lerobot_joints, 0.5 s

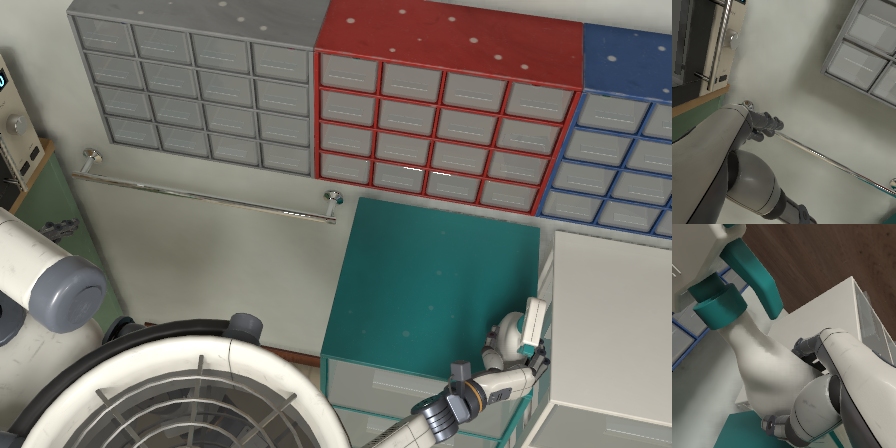R joints -21 38 34 71 74 6 53, 372 -647 995, 98 -8 -19, -8 -100 1, 49, tips 13 13 124, 20 77 125, 3 77 125, -12 77 122, -28 75 109. L joints -38 13 0 132 11 -18 64, 374 140 1005, 61 -65 -45, -77 -62 -16, 96, tips 15 12 123, 21 -106 124, 4 -106 125, -13 -107 122, -28 -104 102. Torso joints 688. Camera -272 -450 2070, 60 11 -79, 21 -98 2
{"right_j1.pos": -21.0, "right_j2.pos": 37.5, "right_j3.pos": 33.8, "right_j4.pos": 70.8, "right_j5.pos": 73.9, "right_j6.pos": 5.5, "right_j7.pos": 53.3, "right_grip.pos": 51, "right_thumb_x.pos": 13.2, "right_thumb_y.pos": 13.2, "right_thumb_z.pos": 124.4, "right_index_x.pos": 20.1, "right_index_y.pos": 77.0, "right_index_z.pos": 125.2, "right_middle_x.pos": 3.2, "right_middle_y.pos": 77.1, "right_middle_z.pos": 125.2, "right_ring_x.pos": -12.2, "right_ring_y.pos": 77.3, "right_ring_z.pos": 121.7, "right_little_x.pos": -28.2, "right_little_y.pos": 75.3, "right_little_z.pos": 109.2, "left_j1.pos": -38.2, "left_j2.pos": 12.7, "left_j3.pos": -0.1, "left_j4.pos": 131.6, "left_j5.pos": 11.0, "left_j6.pos": -17.6, "left_j7.pos": 64.5, "left_grip.pos": 100, "left_thumb_x.pos": 15.1, "left_thumb_y.pos": 12.0, "left_thumb_z.pos": 123.1, "left_index_x.pos": 21.1, "left_index_y.pos": -105.6, "left_index_z.pos": 124.2, "left_middle_x.pos": 4.0, "left_middle_y.pos": -106.2, "left_middle_z.pos": 125.3, "left_ring_x.pos": -12.6, "left_ring_y.pos": -106.9, "left_ring_z.pos": 121.5, "left_little_x.pos": -28.2, "left_little_y.pos": -104.4, "left_little_z.pos": 102.2, "t1.pos": 688.2}

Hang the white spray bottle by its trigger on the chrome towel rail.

{"right_j1.pos": -38.7, "right_j2.pos": 57.1, "right_j3.pos": 19.8, "right_j4.pos": 73.4, "right_j5.pos": 71.2, "right_j6.pos": 17.6, "right_j7.pos": 77.3, "right_grip.pos": 36, "right_thumb_x.pos": 19.1, "right_thumb_y.pos": 53.2, "right_thumb_z.pos": 113.4, "right_index_x.pos": 20.2, "right_index_y.pos": 57.0, "right_index_z.pos": 121.1, "right_middle_x.pos": 4.0, "right_middle_y.pos": 64.5, "right_middle_z.pos": 122.0, "right_ring_x.pos": -12.6, "right_ring_y.pos": 73.2, "right_ring_z.pos": 121.0, "right_little_x.pos": -27.2, "right_little_y.pos": 72.4, "right_little_z.pos": 109.2, "left_j1.pos": -38.3, "left_j2.pos": 12.9, "left_j3.pos": 0.0, "left_j4.pos": 131.5, "left_j5.pos": 11.2, "left_j6.pos": -17.4, "left_j7.pos": 64.6, "left_grip.pos": 100, "left_thumb_x.pos": 15.0, "left_thumb_y.pos": 12.0, "left_thumb_z.pos": 123.1, "left_index_x.pos": 21.1, "left_index_y.pos": -105.6, "left_index_z.pos": 124.2, "left_middle_x.pos": 4.0, "left_middle_y.pos": -106.2, "left_middle_z.pos": 125.3, "left_ring_x.pos": -12.6, "left_ring_y.pos": -106.9, "left_ring_z.pos": 121.5, "left_little_x.pos": -28.2, "left_little_y.pos": -104.4, "left_little_z.pos": 102.2, "t1.pos": 688.5}
